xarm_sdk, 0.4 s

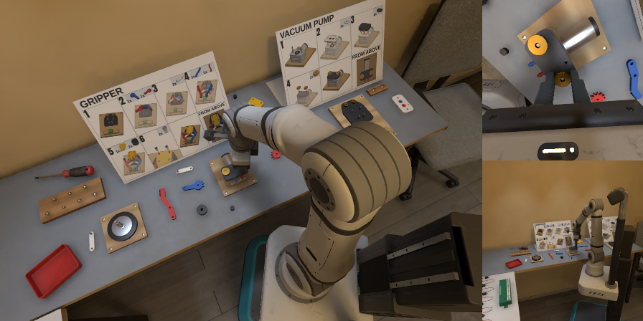R 271 -273 889, 0 0 -100, 10 -100 0, 24. Base. Camera 196 114 1651, 10 -46 -88, -99 -14 -3
arm.set_servo_cartesian([271.4, -272.7, 888.6, -179.8, -0.1, 5.5])
arm.set_gripper_position(185)
base.move(0.0, 0.0, 0.0)

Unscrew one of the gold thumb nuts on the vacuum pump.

arm.set_servo_cartesian([271.0, -273.5, 889.2, -179.8, -0.2, 57.6])
arm.set_gripper_position(141)
base.move(-0.2, 0.0, 0.0)
